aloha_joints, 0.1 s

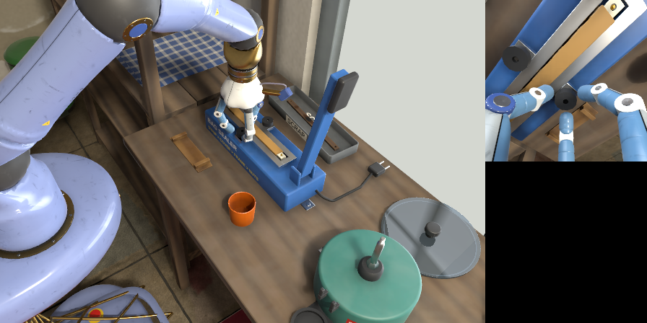R joints 34 41 46 102 -35 52 -167, 528 -3 893, 0 2 -100, -97 -24 0, 33, tips 0 -25 147, 21 12 146, -21 13 147. Torso joints 519. Base. Camera 112 -604 1562, 39 56 -73, 82 -57 0
[0.602, 0.718, 0.803, 1.779, -0.617, 0.916, -2.913, 0.23, 0.000, -0.025, 0.147, 0.021, 0.012, 0.146, -0.021, 0.013, 0.147, 0.519, 0.000, 0.000, 0.000]

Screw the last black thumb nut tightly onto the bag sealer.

[0.600, 0.718, 0.800, 1.780, -0.616, 0.913, -2.908, 0.23, 0.000, -0.024, 0.147, 0.021, 0.012, 0.146, -0.020, 0.012, 0.146, 0.519, 0.000, 0.000, 0.000]
